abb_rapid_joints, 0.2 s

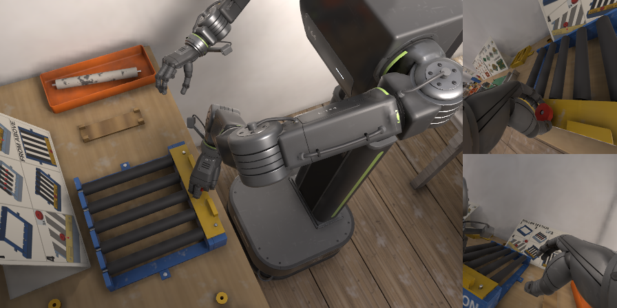R joints -30 49 -10 124 -8 -9 70, 398 -203 982, 43 51 -75, 86 2 51, 50, tips 12 8 105, 20 70 106, 5 71 105, -9 33 56, -18 33 50. L joints 82 -3 -136 94 -123 79 -22, 419 29 878, 0 0 -100, -73 -69 0, 26, tips 13 -20 104, 19 -59 105, 5 -57 105, -8 -36 47, -18 -35 43. Torso joints 866. Base. Camera 601 460 1905, -25 -41 -88, -91 41 7
T_ROB_R: MoveAbsJ [-29.7,49.2,-10.2,124.5,-7.5,-9.0,69.8], vmax, fine, tool0;
T_ROB_R: g_MoveTo 49.7;
T_ROB_R: Set_thumb [12.2,8.2,104.6];
T_ROB_R: Set_index [19.7,70.1,105.5];
T_ROB_R: Set_middle [4.8,70.9,105.4];
T_ROB_R: Set_ring [-8.7,33.4,55.8];
T_ROB_R: Set_little [-18.2,32.7,50.1];
T_ROB_L: MoveAbsJ [82.1,-2.5,-136.1,94.1,-123.2,79.3,-21.8], vmax, fine, tool0;
T_ROB_L: g_MoveTo 26.0;
T_ROB_L: Set_thumb [12.5,-19.7,104.3];
T_ROB_L: Set_index [19.2,-59.2,105.3];
T_ROB_L: Set_middle [4.6,-57.4,104.6];
T_ROB_L: Set_ring [-8.4,-35.7,46.8];
T_ROB_L: Set_little [-18.3,-35.2,42.8];
Set_torso [866.2];
Set_base [0.0,0.0,0.0];

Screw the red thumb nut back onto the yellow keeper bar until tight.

T_ROB_R: MoveAbsJ [-29.4,49.2,-10.3,124.2,-7.5,-8.9,69.8], vmax, fine, tool0;
T_ROB_R: g_MoveTo 50.1;
T_ROB_R: Set_thumb [12.2,8.3,104.6];
T_ROB_R: Set_index [19.7,70.2,105.5];
T_ROB_R: Set_ring [-8.7,33.9,55.4];
T_ROB_R: Set_little [-17.8,33.2,49.7];
T_ROB_L: MoveAbsJ [84.9,1.4,-141.2,102.7,-142.2,70.4,-33.6], vmax, fine, tool0;
T_ROB_L: g_MoveTo 11.1;
T_ROB_L: Set_thumb [15.2,-43.7,96.3];
T_ROB_L: Set_index [18.4,-49.8,103.2];
T_ROB_L: Set_middle [5.1,-49.8,101.8];
T_ROB_L: Set_ring [-8.5,-35.3,47.2];
T_ROB_L: Set_little [-17.8,-34.4,43.4];
